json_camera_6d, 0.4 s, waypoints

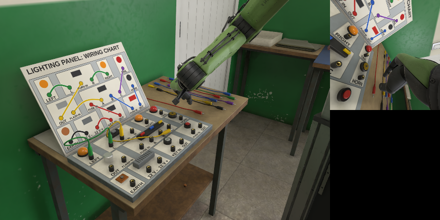R 80 -40 961, 39 52 76, -59 -50 64, 11, tips 15 29 124, 15 65 125, 6 44 74, -10 40 65. Camera 1332, 1 -88 -47
{"arm": {"position": [0.080, -0.040, 0.961], "rotation": [-0.709, 0.696, -0.114, -0.589, -0.496, 0.638], "gripper": 0.011, "thumb": [0.015, 0.029, 0.124], "index": [0.015, 0.065, 0.125], "middle": [0.006, 0.044, 0.074], "ring": [-0.010, 0.040, 0.065]}}

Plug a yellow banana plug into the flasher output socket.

{"arm": {"position": [0.019, 0.000, 0.884], "rotation": [-0.607, 0.760, -0.234, -0.739, -0.431, 0.518], "gripper": 0.010, "thumb": [0.015, 0.029, 0.124], "index": [0.015, 0.065, 0.125], "middle": [0.006, 0.043, 0.074], "ring": [-0.010, 0.041, 0.065]}}
